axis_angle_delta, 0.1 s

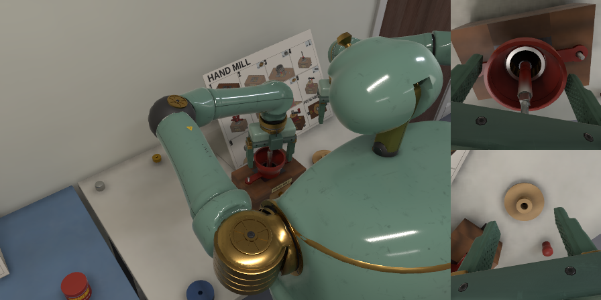R 478 -264 950, 0 0 -100, -44 -90 0, 66. L 449 -34 917, 1 0 -100, -25 -97 0, 98. Base. Camera -238 424 1731, 66 -31 -69, -45 -89 -2

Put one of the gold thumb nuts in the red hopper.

right position: 0.0 0.0 0.0
left position: 0.1 0.1 1.2
base: 0.0 0.0 0.0
